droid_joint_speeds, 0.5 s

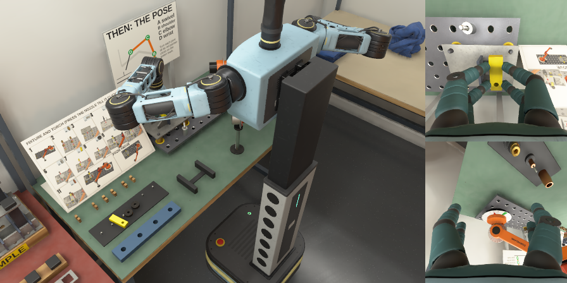R joints 97 144 -110 135 97 -62 -140, 252 -419 1041, 41 29 -87, -58 81 0, 112, tips 19 -66 131, 19 66 131, -19 66 131, -19 -66 131. L joints 76 51 -89 112 78 -85 -28, 425 181 1007, -1 1 -100, -1 100 1, 15, tips 19 15 130, 19 -16 131, -19 -15 131, -19 16 131. Torso joints 824. Base. Camera -520 880 1987, 48 -52 -70, -74 -68 -1

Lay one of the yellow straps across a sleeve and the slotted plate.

[0.00, 0.01, 0.00, 0.00, 0.00, 0.00, -0.01, 0.00, 0.000, 0.000, 0.000, 0.000, 0.000, 0.000, 0.000, 0.000, 0.000, 0.000, 0.000, 0.000, 0.03, -0.69, -0.01, -1.01, 0.04, 0.05, -0.32, 1.00, 0.000, 0.000, 0.000, 0.000, 0.000, 0.000, 0.000, 0.000, 0.000, 0.000, 0.000, 0.000, 0.001, 0.000, 0.000, 0.000]
